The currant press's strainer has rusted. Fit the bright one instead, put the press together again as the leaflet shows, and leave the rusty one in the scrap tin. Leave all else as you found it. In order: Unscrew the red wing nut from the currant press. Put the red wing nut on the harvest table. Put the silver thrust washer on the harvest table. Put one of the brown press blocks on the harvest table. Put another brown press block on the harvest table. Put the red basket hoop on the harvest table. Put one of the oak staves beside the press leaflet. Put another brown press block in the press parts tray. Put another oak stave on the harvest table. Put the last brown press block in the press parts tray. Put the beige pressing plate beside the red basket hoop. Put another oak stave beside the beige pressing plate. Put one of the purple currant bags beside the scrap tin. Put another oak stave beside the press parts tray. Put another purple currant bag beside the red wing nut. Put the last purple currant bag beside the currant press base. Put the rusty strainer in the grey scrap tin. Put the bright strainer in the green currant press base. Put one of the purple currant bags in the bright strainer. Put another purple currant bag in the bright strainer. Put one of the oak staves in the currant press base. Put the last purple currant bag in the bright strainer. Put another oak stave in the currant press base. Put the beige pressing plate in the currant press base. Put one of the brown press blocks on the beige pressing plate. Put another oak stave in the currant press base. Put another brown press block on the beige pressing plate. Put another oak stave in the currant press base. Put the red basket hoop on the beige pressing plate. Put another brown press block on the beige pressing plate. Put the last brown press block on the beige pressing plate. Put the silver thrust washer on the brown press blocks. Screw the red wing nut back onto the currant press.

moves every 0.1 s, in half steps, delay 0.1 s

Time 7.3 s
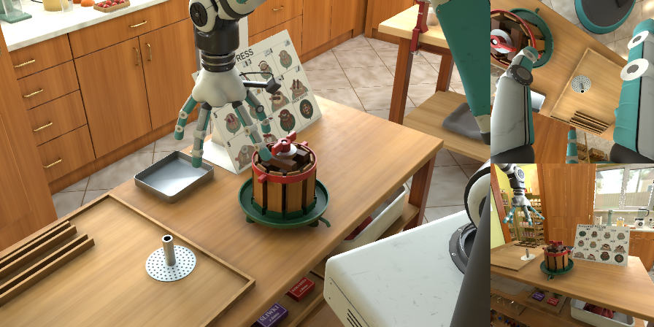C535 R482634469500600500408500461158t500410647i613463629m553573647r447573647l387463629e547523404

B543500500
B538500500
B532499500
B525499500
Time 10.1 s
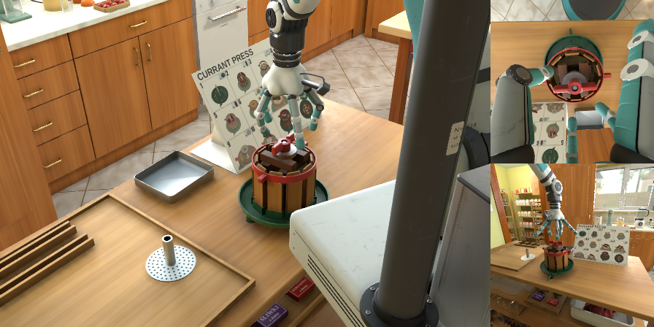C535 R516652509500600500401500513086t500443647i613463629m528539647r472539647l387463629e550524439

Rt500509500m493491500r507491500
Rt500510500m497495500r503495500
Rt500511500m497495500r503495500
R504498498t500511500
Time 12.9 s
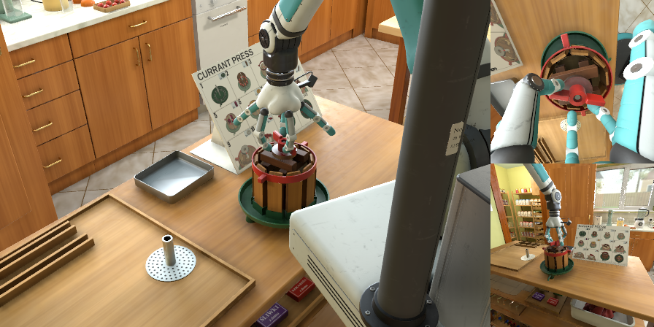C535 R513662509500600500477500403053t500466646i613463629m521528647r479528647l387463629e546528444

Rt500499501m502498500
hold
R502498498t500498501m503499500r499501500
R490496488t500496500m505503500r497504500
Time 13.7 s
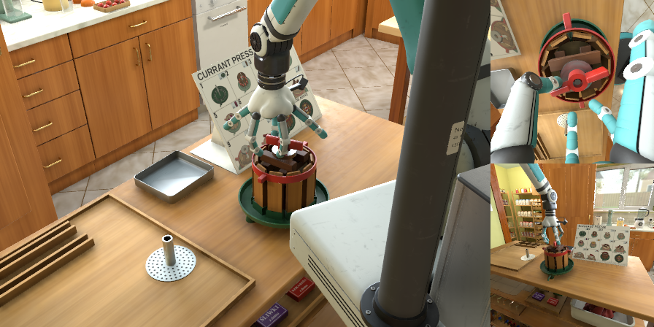C535 R507662503500600500478500402061t500461647i613463629m524530647r478530647l387463629e544527442

R502498432t500494499m503506500r496506500
R526498443t500490499m505508500r494508500
R545498461t500491499
R553498482500504500500
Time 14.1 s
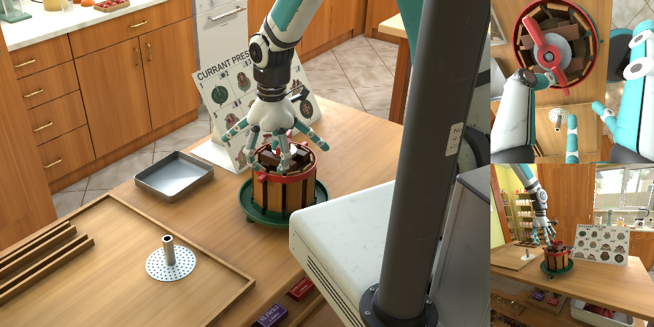C535 R510662489500600500478500402080t500450646i613463629m528538647r472538647l387463629e546522433

R554498504500508500500
R547498527498512500500
R535498543498512500500t500499500
R514498554500512498500
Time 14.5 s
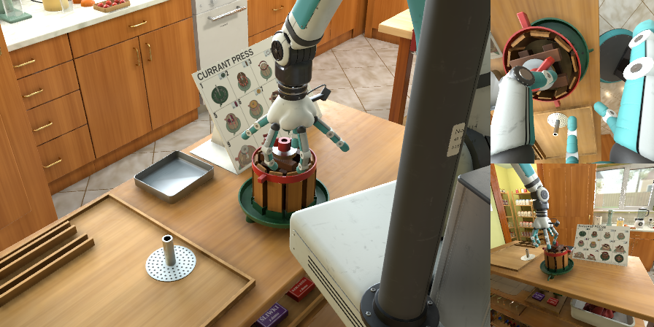C535 R519662494499600499471499404083t500449646i613463629m529539647r471539647l387463629e550522435

R492496556502512498500t500500501
R469496547500512500500
R453496535500512500500t500500501
R444496516502512500500t500500501
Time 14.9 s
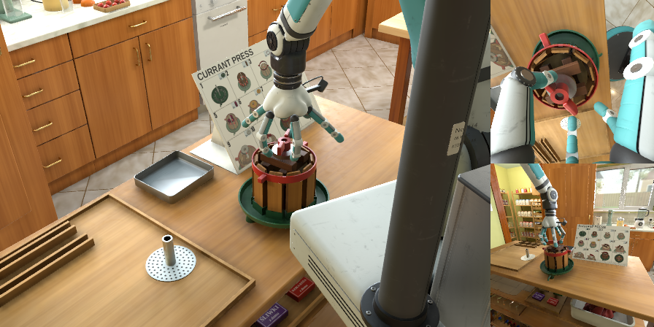C535 R515661504500600499463499407083t500449646i613463629m529539647r471539647l387463629e548525440

R442498494502512502500t500501500
R451498471500510502500
R465498455500510500500t500503500
R486496446500512500500t500503500
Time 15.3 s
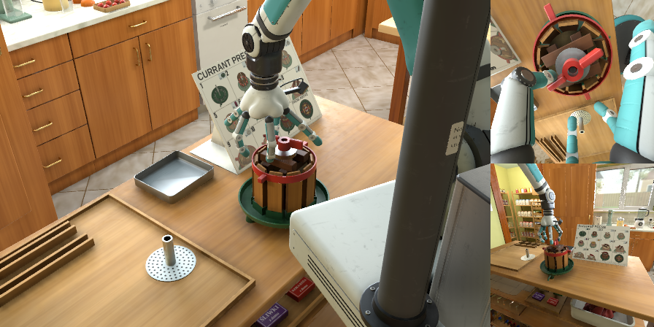C535 R502661500500600500454500411083t500448647i613463629m529539647r471539647l387463629e542526439

R508496446500512502500
R529498457500510502500t500504499
R545498471500512500500t500504499
R552498492498512500500
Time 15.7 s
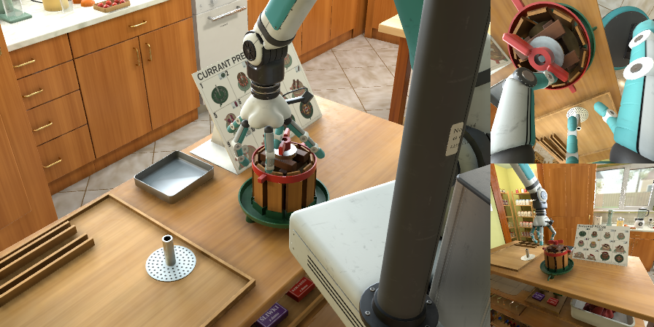C535 R506661491500600501447500415081t500451647i613463629m529539647r471539647l387463629e544523435

R552498514498512500500
R543498535500512500500
R530498549500512500500t500498500
R506498556500512500500t500497501
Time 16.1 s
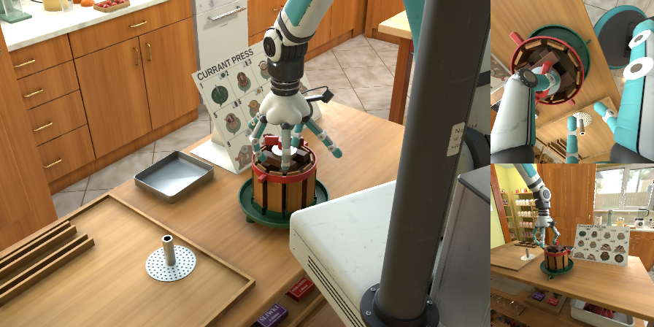C535 R515661496500600500440500420079t500455646i613463629m529539647r471539647l387463629e548522435

R484498557500512500500t500496501
R465498545500512500500t500496501
R451496530502512500500t500496500
R444496508502512500500
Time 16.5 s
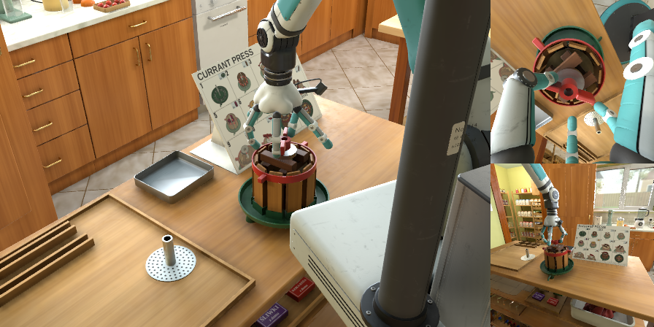C535 R508661508500600500431500427082t500450647i613463629m529539647r471539647l387463629e544528443

R444496486500510500500
R457498467500510500500t500501500
R475498453500512502500t500503500
R496498448500512502500t500504500
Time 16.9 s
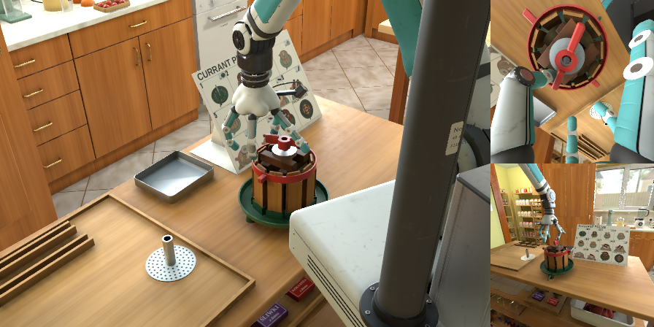C535 R499661503501600500426500433084t500447647i613463629m529539647r471539647l387463629e540528442

R516498449500512500500
R537498463500512500500t500504499
R551498478500512500500t500503499
R554498500500512500500
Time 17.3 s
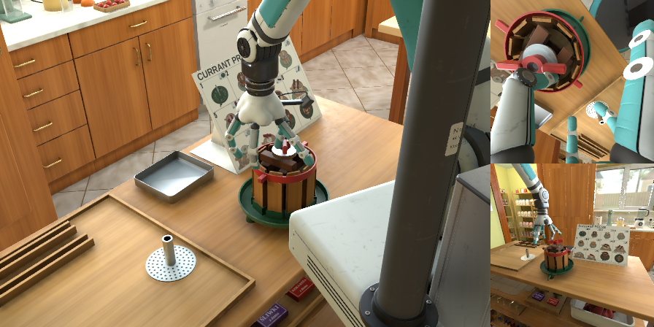C535 R503660494500600500420500440081t500452646i613463629m529539647r471539647l387463629e542524436

R551496520500512500500
R539498541498512500500
R524498553498512500500t500497501
R500498558500512500500t500496501
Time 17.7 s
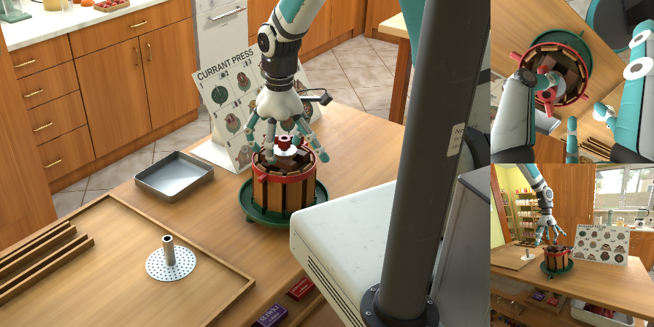C535 R513660502500600499414500448080t500454646i613463629m529539647r471539647l387463629e547525439

R480496555502512500500t500496501
R463496541502512500500
R451496524500512500500
R446496502500510502500
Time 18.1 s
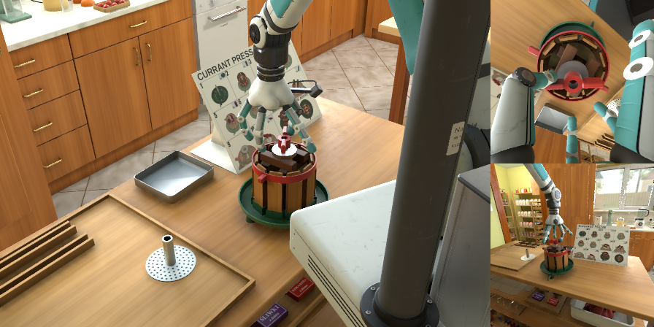C535 R505660511501600499410500457083t500449647i613463629m529539647r471539647l387463629e542530445

R449498482502510502500
R465498463502512500500t500502500
R482498451500512500500t500503500
R504498450500512502500
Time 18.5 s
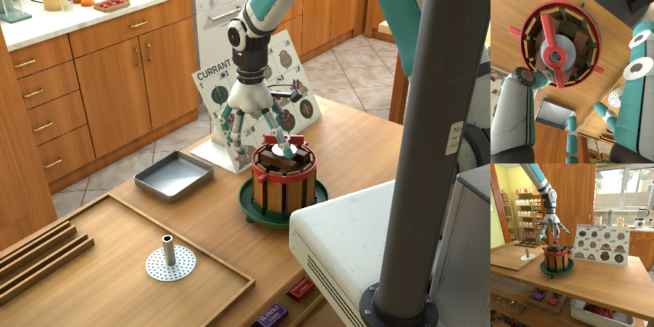C535 R497660506501600500407501464083t500448647i613463629m529539647r471539647l387463629e539530443

R525496453500512502500t500504499
R543496467498512500500
R554498486498512500500
R554498510500512500500
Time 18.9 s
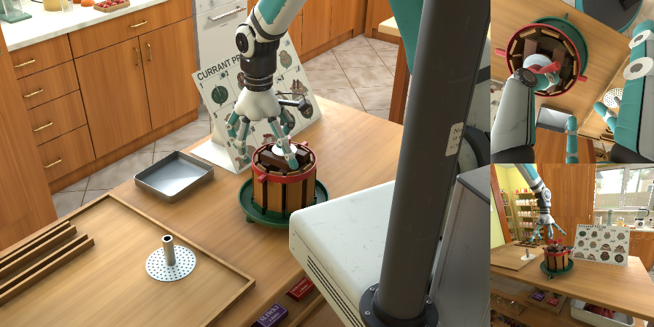C535 R504659497500600500404500473080t500454646i613463629m529539647r471539647l387463629e544525437

R551500528500512500500t500498501
R535500543t500497501
R518498551500502500500t500496501
R496496552
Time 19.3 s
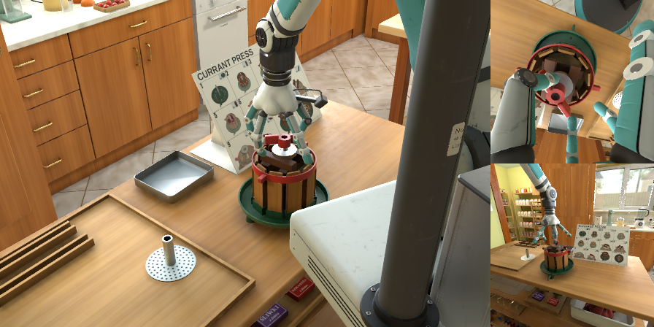C535 R511660505500600500402500479080t500453647i613463629m529539647r471539647l387463629e546525440

R475496547t500497500
R469498533
R476498515
R502496496
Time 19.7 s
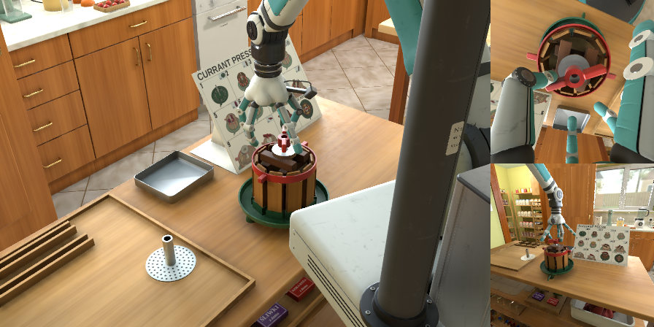C535 R506659514500600500402500479083t500449647i613463629m529539647r471539647l387463629e543530446

R533496479t500501500
R551502472t500502500
R555506474t500501500m499499500r501499500
R538506485t500504500m497496500r503496500
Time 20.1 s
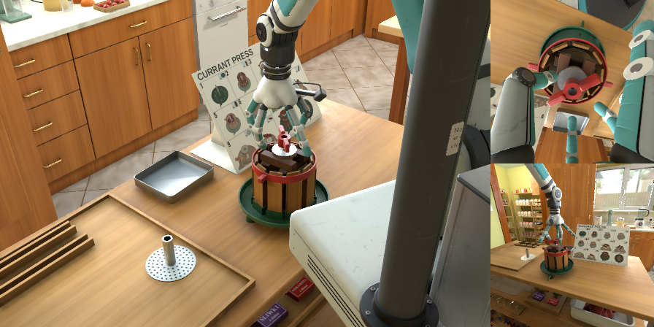C535 R514660509500600500402500479082t500450647i613463629m528539647r471539647l387463629e547527443

R514504494t500505500
Rt500505500m497496500r503495500
Rt500506500m497496500r503495500
Rt500506500m497496500r503495500
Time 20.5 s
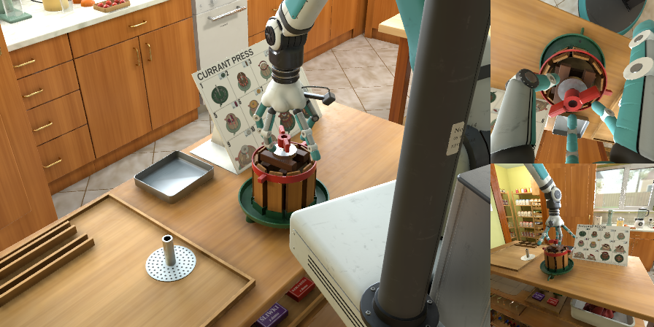C535 R516661508500600500402500479070t500456647i613463629m525534647r475534647l387463629e547527443

Rt500506500m497496500r504495500
Rt500506500m497496500r504495500
Rt500506500m497496500r504495500
Rt500506500m497496500r504495500
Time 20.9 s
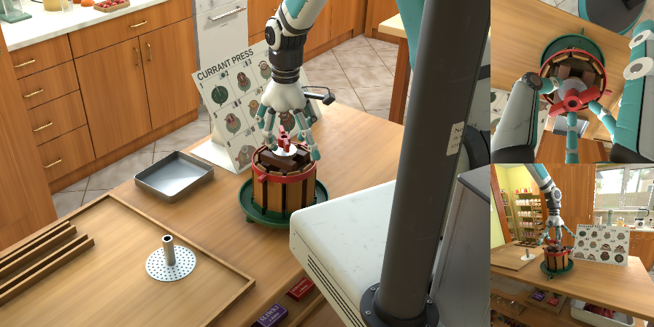C535 R516661508500600500402500479057t500463647i613463629m522530647r479529647l387463629e547527443

Rt500506500m497496500r504495500
Rt500506500m497496500r504495500
Rt500506500m497495500r504495500
Rt500506500m497495500r504495500
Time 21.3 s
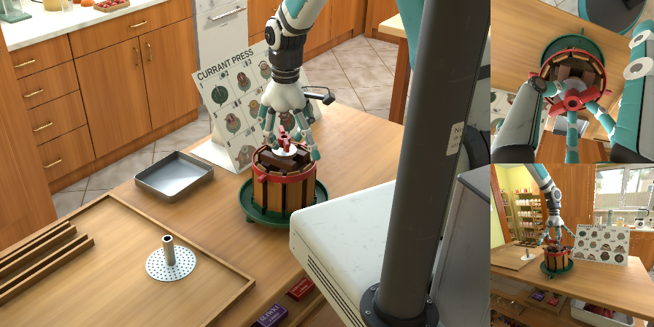C535 R516661508500600500402500479041t500472647i613463629m518525647r484522647l387463629e547527443

Rt500506500m497495500r504495500
Rt500506500m496495500r504495500
Rt500506500m496496500r504495500
Rt500506499m496495499r501498499
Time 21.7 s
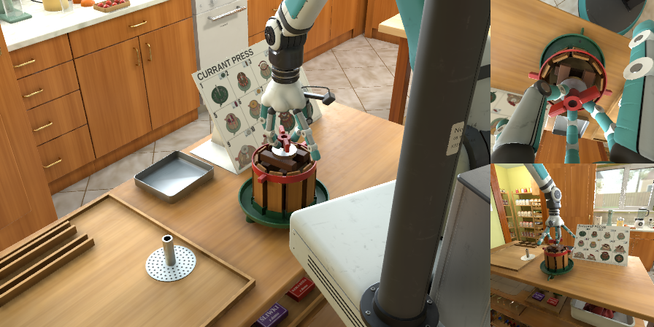C535 R516661508500600500402500479028t500479647i613463629m514519647r488517648l387463629e547527443

Rt500501500m496495500
Rt500505497i499500501m497496498r504494497l501500501
Rt500510495i495502505m495493496r507490495l505502505
Rt500514493i494502505m494491494r508489494l506502505
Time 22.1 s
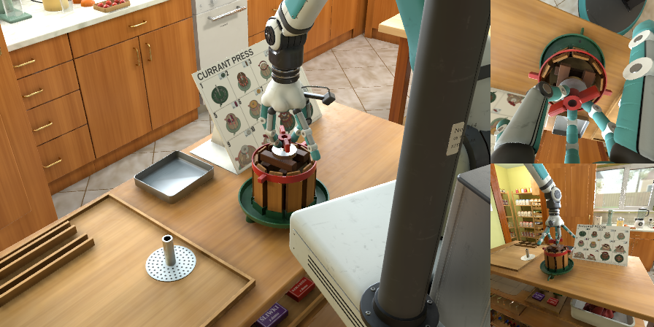C535 R516661508500600500402500479026t500480647i613463629m513518647r488516647l387463629e547527443

Ri494502505l506502505
Ri494502505l506502505
R504494500t500512494i494502505l506502505
R504490498i494502505l506502505
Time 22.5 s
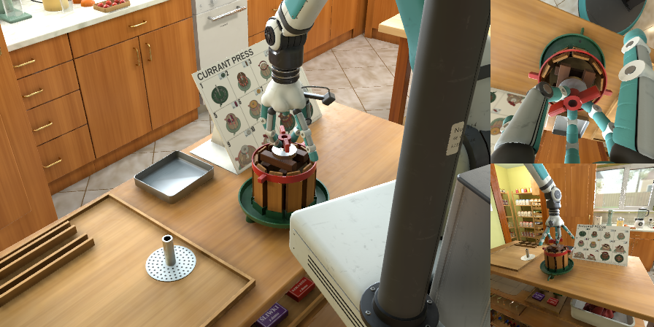C535 R516661508500600500402500479024t500481647i605466636m513517647r489516647l395466636e547527443

R504490498i494502504m494491494l506502504
Rt500513493i497501502m493491494r507489494l503501502
R502496500t500512494m494491495r507490495
Ri497501502l503501502
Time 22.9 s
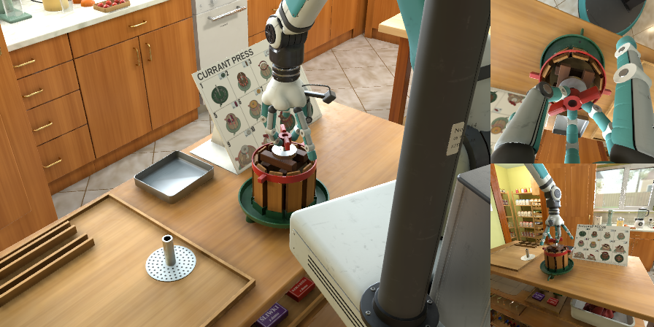C535 R516660508500600500402500479024t500481647i599468641m512517647r489516647l401468641e548526442

Rr507490494
R502482500
R502462500
R490456496500498500500
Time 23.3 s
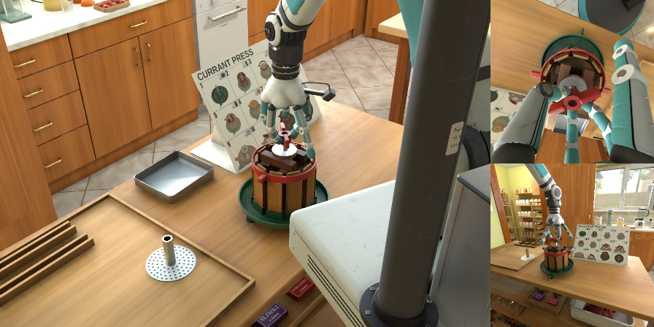C535 R516657509500600500402500479024t500481647i596469642m513517647r489516647l404469642e548526442

R470468491500496500500t500513493m493490494r507489494
R442496488500492500500t500515492r508488493
R415526485500488500500t500517491m492488493r509487492
R399548481500486500500m492488492
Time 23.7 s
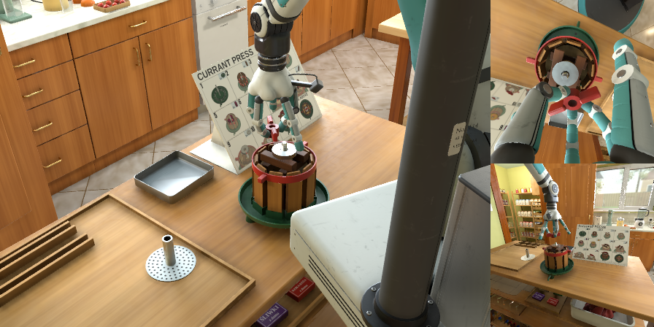C535 R506654507500600500403500474024t500481647i596469642m512517647r489516647l404469642e546525439

R393560481500486502500
R397566479500488502500
R405570479500488502500
R417578483500488502500
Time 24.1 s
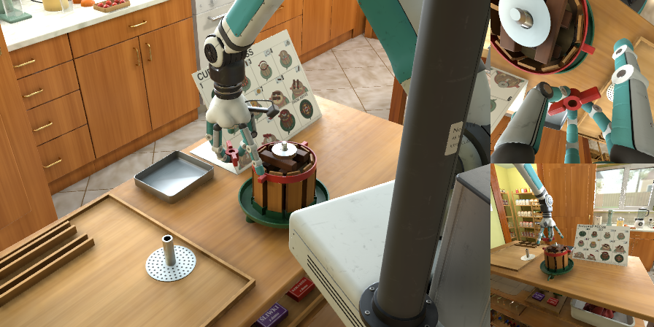C535 R482668502501600500406501465024t500481647i596469642m512517646r489516647l404469642e532534444

R434586488500490502500
R454590491502494502500
R470592495502496502500
R486590496
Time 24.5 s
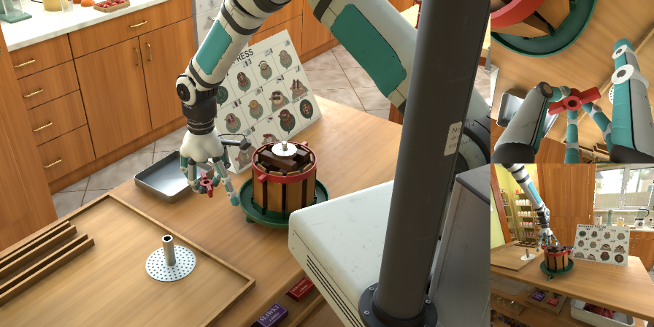C535 R469688500501600500409501459024t500481647i596469642m512517646r489516647l404469642e519549450

R496588498
R502572498
R502554498t500515492m493489494r508488493
R502532500t500507497m497495498r504494497
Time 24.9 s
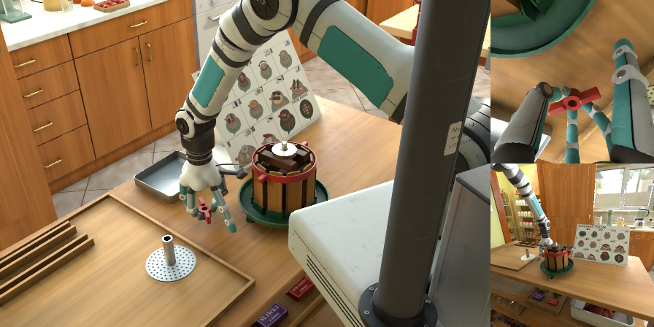C535 R467706500501600500409500458024t500481647i596469642m512517646r489516647l404469642e512562454

R502514500t500499500m500501500r500501500
hold
Rm500500499r499501500
Rt500500499m500500499
Rt500498500m501501500r499501500
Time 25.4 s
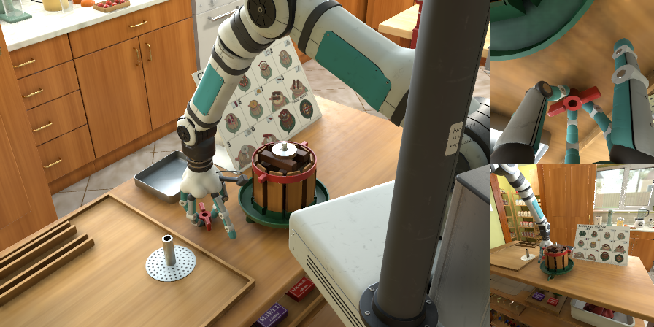C535 R467710500500600500409500458028t500479647i596469642m514519646r488518648l404469642e511566456

Rt500494500i503499498m504505500r496505500l497499498
Rt500490500i509497494m506508500r494507499l491497494
R502488500t500493500i509497493m504506500l491497493
R502470500i508497494m502503500l492497494
R504444500i507498494m500499500l493497494
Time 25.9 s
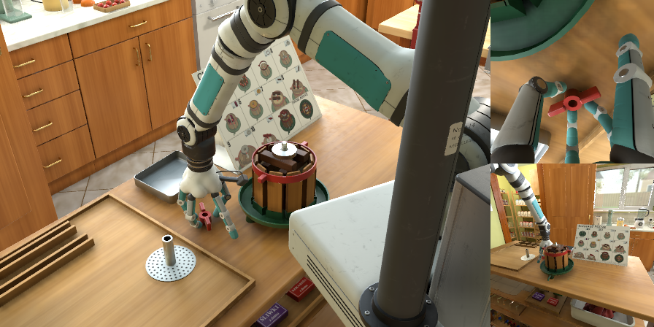C535 R467709500500600500409500458044t500470647i603467638m518525646r483523647l397467638e511565455

R508414500i508497493l492498493
R518394501500498500500i504499496
R532386503
R546384507498498500500t500497500i504499496m501502501r498502500l496498496
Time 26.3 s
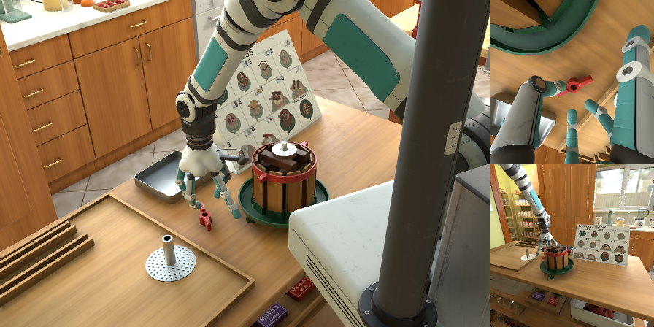C535 R468692500500600501409500458045t500470647i610464632m518524646r482525647l391465633e516553451

R558384510498496500500t500493500i502499498m503505501r496505500
R572392512500494500500t500491500m505508500r495507500
R589408515500494498500t500490500i502499498m507509500r494509500l497499497
R605428517498492498500t500493500i504499496m505507500
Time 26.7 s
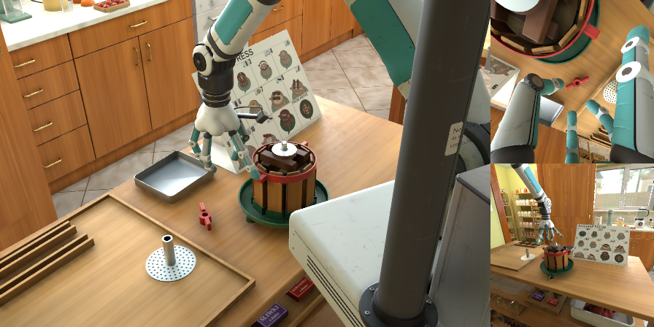C535 R481667502499600501411499455056t500463647i609465633m521529647r479529647l389464631e530535444

R615448520498492498500
R615466520500492498500
R603482517500492500500i502499498
R578498512
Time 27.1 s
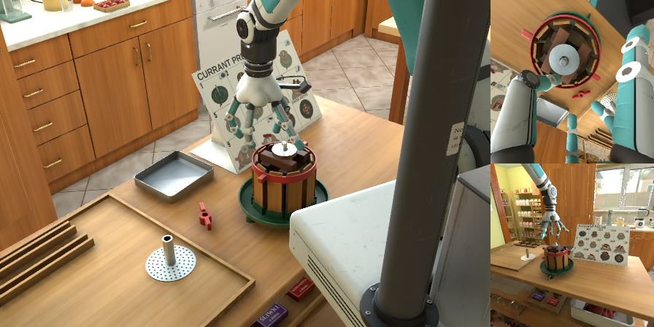C535 R504655507500600500414500450071t500457647i609465633m526535647r474535647l389464631e544526440

R544514505500498498500
R518518499i504499496
R508510498
hold
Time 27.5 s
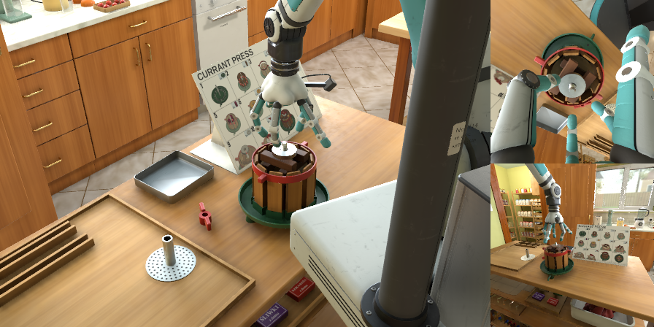C535 R515657508500600500415500447071t500456647i609465633m526535647r474535647l389464631e548525441

Ri502499498
R502498500
R502508500
R502526498i504499496
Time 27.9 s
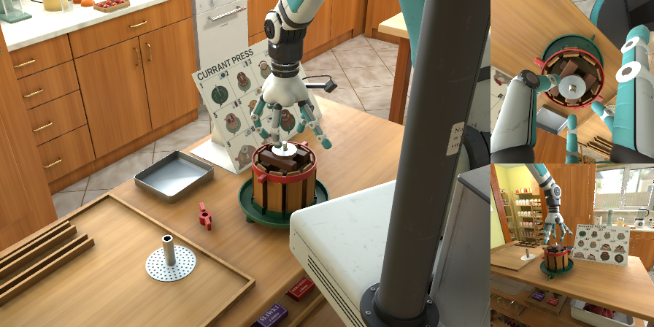C535 R515657508500600500415500448071t500456647i609465633m526535647r474535647l389464631e548525441

R504538498t500504500m498497500r502497500l498500498
R504540498t500506500m497495500r503496500
R504530498t500506500m497495500r503496500
R502514498t500506500m496495500r503496500l498499498
